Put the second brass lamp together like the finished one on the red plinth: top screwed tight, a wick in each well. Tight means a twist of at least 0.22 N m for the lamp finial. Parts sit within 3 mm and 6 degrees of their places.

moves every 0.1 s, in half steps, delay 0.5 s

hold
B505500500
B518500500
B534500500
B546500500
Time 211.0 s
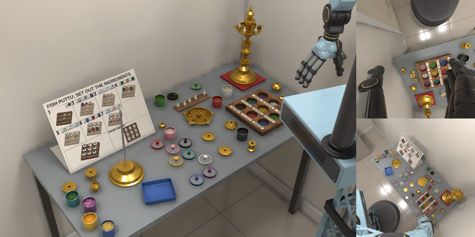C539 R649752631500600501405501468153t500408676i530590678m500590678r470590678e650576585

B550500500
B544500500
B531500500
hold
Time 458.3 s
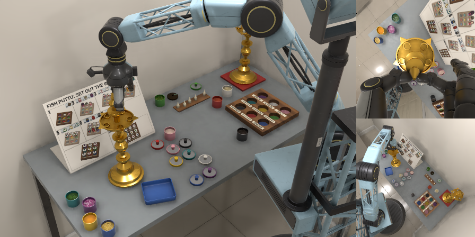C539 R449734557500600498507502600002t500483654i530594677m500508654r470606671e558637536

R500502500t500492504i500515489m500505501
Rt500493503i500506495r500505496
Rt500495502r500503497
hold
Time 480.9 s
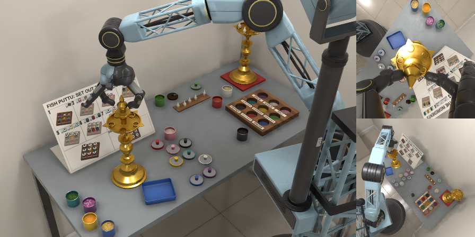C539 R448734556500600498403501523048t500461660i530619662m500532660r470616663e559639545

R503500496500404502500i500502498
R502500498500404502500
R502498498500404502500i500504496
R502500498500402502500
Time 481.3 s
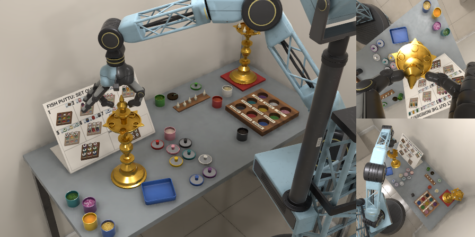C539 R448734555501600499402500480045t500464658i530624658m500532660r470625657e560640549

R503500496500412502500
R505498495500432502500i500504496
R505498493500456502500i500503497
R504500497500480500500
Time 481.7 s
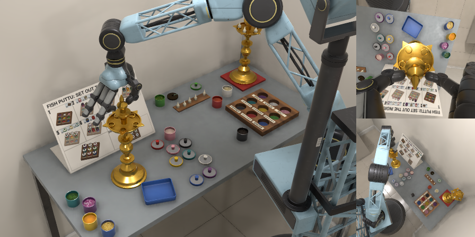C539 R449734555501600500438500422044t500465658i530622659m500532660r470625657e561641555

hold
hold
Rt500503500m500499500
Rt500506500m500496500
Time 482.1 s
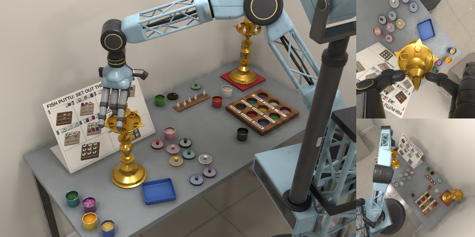C539 R449734554500600500490500401044t500465658i530622660m500532660r470625657e562642559

R502502498t500509500m500492500
Rt500510500m500490500
Rt500501499i500503497m500498499r500499501
R500500498500518500500t500505497i500499500m500492495r500495504
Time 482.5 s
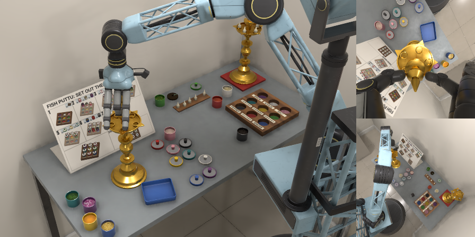C539 R449734554500600500495500400044t500465658i530621660m500532660r470625657e562642559

R500500498500542500500t500509495i500496503m500484491r500493506
R500500500500556500500t500511495i500494505m500482491r500493506
R502498500500560500500t500513495i500495504m500481492r500492506
R502500498500560498500t500514494i500496503r500492506
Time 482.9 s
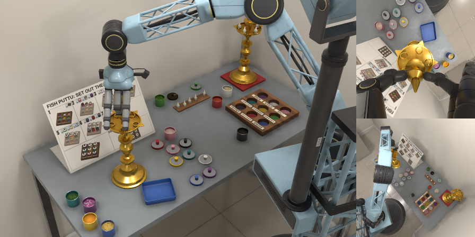C539 R450735554500600500494500400033t500471659i530621660m500527661r470625657e562642559

R502500498500562498500r500492506
R499500496500562498500i500497502r500492505
R497500496500562498500m500484494r500492505
R499500496500562498500
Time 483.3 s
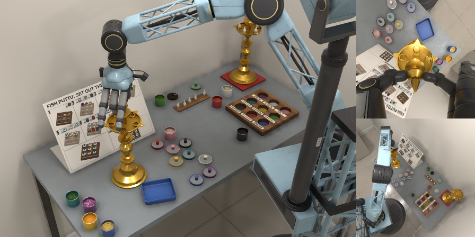C539 R449735554500600500462500408031t500471658i530613667m500524658r470617664e562641556

R500500498500560500500i500499501m500487495r500494503
R500500498500560500500
R501500496500560500500r500495502
R499500496500560498500t500514495m500486495r500495502
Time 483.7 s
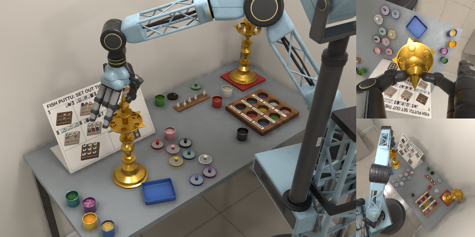C539 R449735555501600499427500432027t500472657i530609670m500521657r470606671e561640553

R499500496500546498500r500495502
Rt500510497m500490498r500496502
R499500494500506500500t500507499m500496501
Rt500504500m500500503r500498501
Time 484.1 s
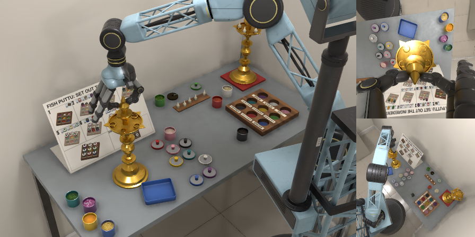C539 R449735556501600499407500463020t500475656i530607671m500518657r470601674e561639549

R500500500t500502500m500503503
hold
hold
Rm500501501
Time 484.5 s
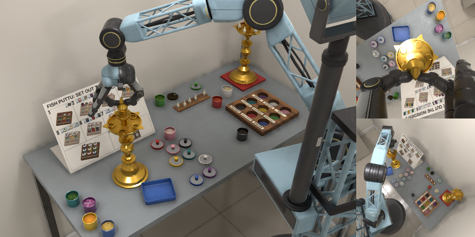C539 R449734556501600498401501488007t500482655i530606672m500511656r470595676e560639548

hold
hold
hold
R497502490t500501500
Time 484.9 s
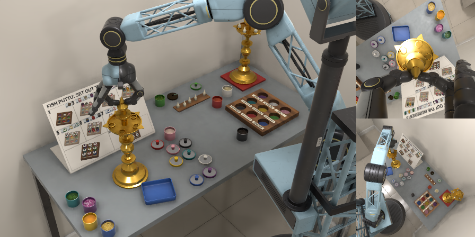C539 R449734557501600498401500488010t500482656i530606672m500514658r470594677e561639548

R496502487t500499500i500501500
Rm500501500
Rt500499500
Rt500499500i500500501m500502500
Rt500498500i500498502m500503500
Rt500494500i500501499m500507500r500504498
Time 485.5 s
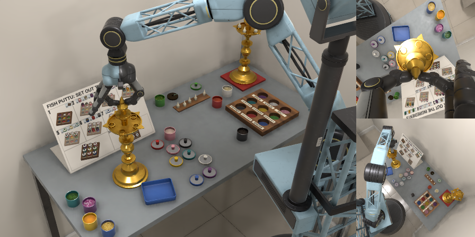C539 R449734556501600498401500488010t500481656i530606671m500514658r470594677e561639548

Rt500490501i500511492m500510501r500516491
Rt500485503i500514490m500512501r500517491
Rt500484502i500515489m500511501r500516490
Rt500486502i500510492m500508501r500514490
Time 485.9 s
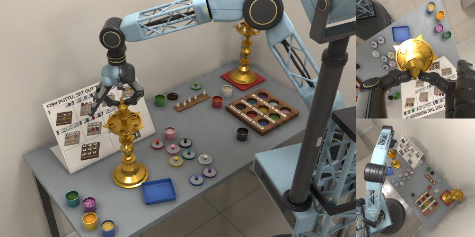C539 R449734556501600498401501488015t500479656i530604673m500516658r470594677e560639548

Rt500492501r500513490
Rt500496501i500504496
R502500500500476500500t500504500r500506496
R502500500500438502500t500507499i500502498
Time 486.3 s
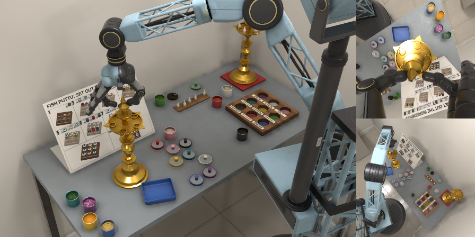C539 R449734556501600498401501488044t500462658i530620662m500529660r470612667e560639548

R502500498500412502500t500507499i500505496
R502500498500404502500t500505499
R502498498500402502500i500503497r500502498
R502498498500402502500
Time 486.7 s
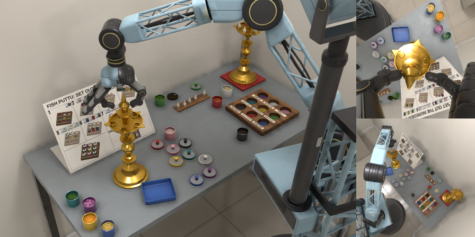C539 R449735555501600498403501477051t500459659i530621660m500532660r470625657e560639548

R502498498500404502500
R504500499500404502500
R504502499500404502500
R506500497500414502500
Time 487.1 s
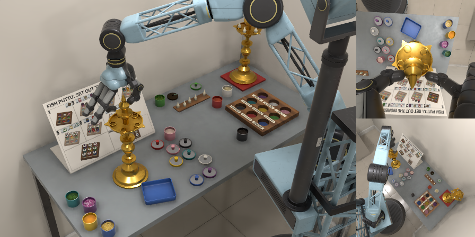C539 R449735555501600499433500426045t500464658i530625656m500532660r470623659e561640553

R509500495500434502500
R511500495500460502500
R507498495498482500500
R502498498
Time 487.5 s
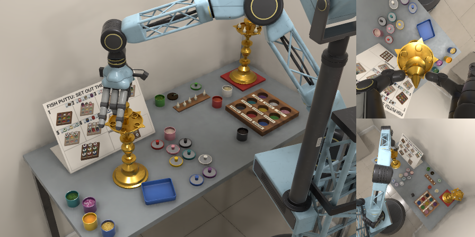C539 R450735554501600500496500400044t500465657i530625656m500532660r470623659e562642559

hold
hold
Rt500505500m500497500r500502498
R500502500t500508500m500493500
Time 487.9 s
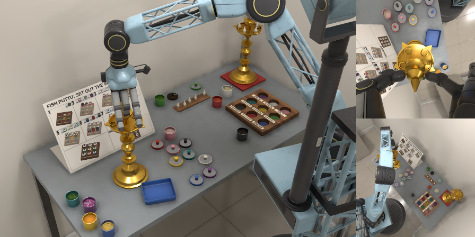C539 R451734553500600500529500404044t500465657i530625656m500532660r470623659e564642562

Rt500511500m500490500
Rt500501500i500499501m500499499r500502498
Rt500502498i500496504m500495497r500500499
R500500498t500507496i500493506m500487493r500497503
Rt500512495i500493506m500482491r500494505
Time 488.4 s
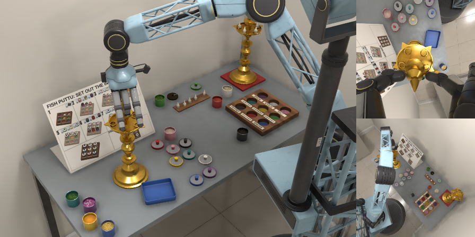C539 R451734553500600500529500404041t500467657i530625656m500531660r470623659e563642562

Ri500492506r500493505
Rt500514495i500492506m500481492r500492506
Ri500492506r500493505
R500498500500510500500i500492505r500492505
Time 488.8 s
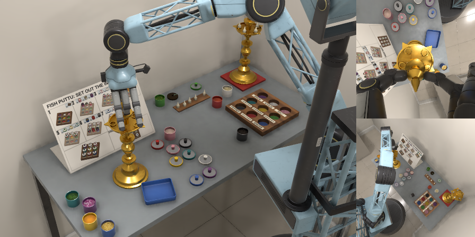C539 R451735554500600500529500404033t500470657i530622659m500526659r470619662e563643562

R500500498500532500500i500492505r500495503
R502500498502552500500i500492505m500481491r500495503
R502500500502560500500i500492505r500495503
R504500501500562498500
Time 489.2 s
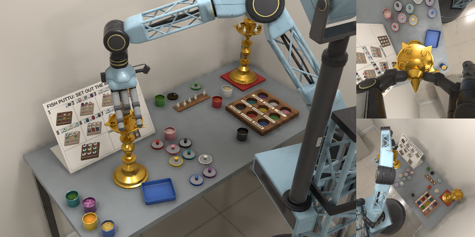C539 R451735554500600500529500404031t500471657i530612667m500525659r470611668e563643562

R502500498500562498500
R500500498500560498500
R500500498500560500500t500514494m500485494r500499500
R502500498500562500500
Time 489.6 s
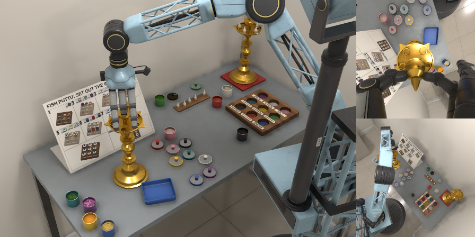C539 R451735554500600500500500400030t500471658i530603673m500524659r470604672e563641559

R503500496500562498500i500500499m500488495r500498501
R500500498500560498500t500514494m500486495r500497501
R500500498500560498500t500514494i500499500m500486495r500496502
R500500498498560498500t500512495i500496502m500488496r500497501
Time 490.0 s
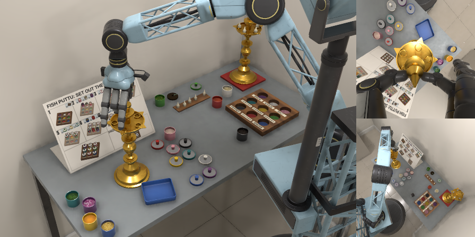C539 R450734555501600500464500407026t500472657i530599675m500521657r470602674e562640556

R501498494498554498500t500509497i500495502m500492498r500497501
R501500496500532500500t500505500m500498502r500497501
Rt500500502m500503502
Rt500497502m500505502
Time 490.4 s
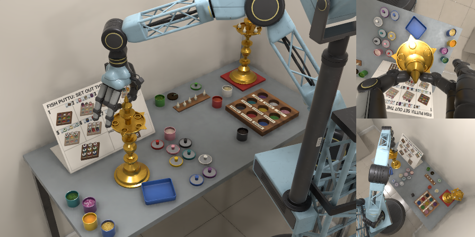C539 R450735555501600499429500430016t500478656i530599674m500516656r470599675e562639552

Rt500496502i500501499m500506502r500501500
Ri500505498m500505502r500504498
Rt500497503i500523487m500506503r500520488
Rt500496503i500522487m500505503
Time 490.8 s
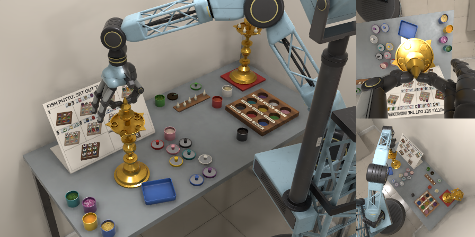C539 R450734556500600497411499454003t500484655i530594676m500510656r470595676e562639551

R500500500t500495503m500504502r500517490
Ri500513490r500512491
Rt500496502m500501500r500510492
hold
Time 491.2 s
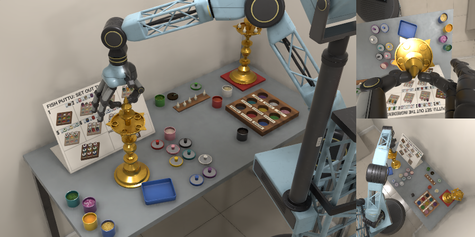C539 R450734556500600497411499454014t500480656i530601673m500517659r470600673e562639551

Ri500503498r500505496
R503502494r500505496
Rt500498502m500501500r500505496
R503502492t500494502m500505500r500502498
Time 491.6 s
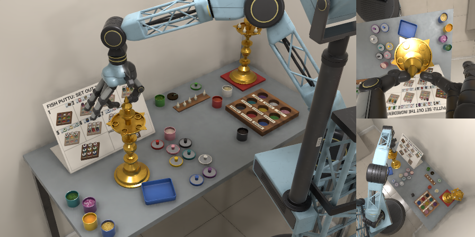C539 R450734557501600497411499454021t500477658i530622659m500520660r470619662e562639551

R501504490t500489502m500508500
R501506490t500485501m500510500
Rt500486500m500508500
Rt500491499i500502498
